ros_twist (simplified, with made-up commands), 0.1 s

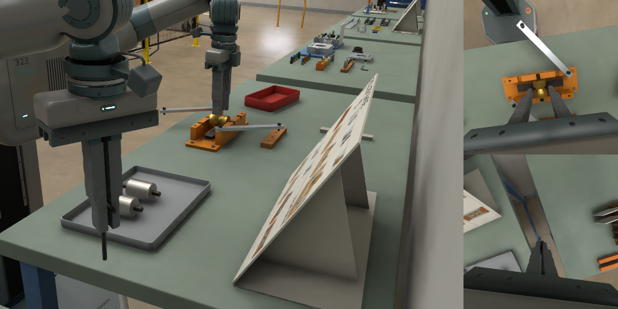R 693 -419 156, 0 0 -100, -39 -92 0, 4. L 479 288 79, 0 0 -100, -9 100 0, 42. Base. Camera 1052 -806 467, -40 83 -39, 89 45 5

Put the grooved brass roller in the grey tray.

right_twist: {linear: {x: 0.000, y: 0.000, z: 0.000}, angular: {x: 0.00, y: 0.00, z: 0.00}}
right_gripper: {position: 0.000}
left_twist: {linear: {x: 0.002, y: -0.007, z: -0.038}, angular: {x: 0.00, y: 0.00, z: 0.00}}
left_gripper: {position: 0.042}
cmd_vel: {linear: {x: 0.000, y: 0.000}, angular: {z: 0.00}}
